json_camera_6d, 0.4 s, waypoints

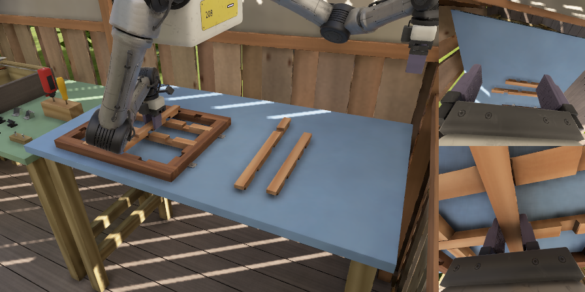R -240 -83 1256, 5 85 52, 88 20 -42, 27. L 535 -228 942, 5 85 52, -47 48 -74, 94. Camera 1465, -5 -85 -52
{"right": {"position": [-0.240, -0.083, 1.256], "rotation": [0.466, -0.478, 0.745, 0.883, 0.204, -0.422], "gripper": 0.027}, "left": {"position": [0.535, -0.228, 0.942], "rotation": [0.881, 0.208, -0.424, -0.470, 0.476, -0.743], "gripper": 0.094}}

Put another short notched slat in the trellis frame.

{"right": {"position": [-0.240, -0.070, 1.264], "rotation": [0.465, -0.478, 0.745, 0.884, 0.205, -0.420], "gripper": 0.000}, "left": {"position": [0.535, -0.228, 0.941], "rotation": [0.881, 0.208, -0.424, -0.470, 0.476, -0.743], "gripper": 0.094}}
